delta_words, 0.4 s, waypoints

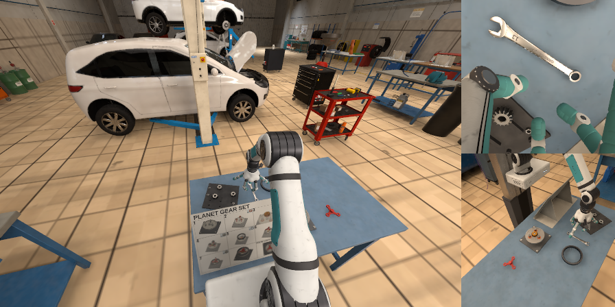R 126 791 645, 0 100 -1, -16 -1 -99, 46, tips 0 -31 146, 111 -36 131, 18 25 146, -18 25 146, -108 -35 133. Base. Camera 883, 0 63 78, 100 0 0

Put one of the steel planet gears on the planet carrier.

R left 156 down 22 away 35 ccw 13 open 4t500499501i501499498m501502501r499502501l498499498 B500500500
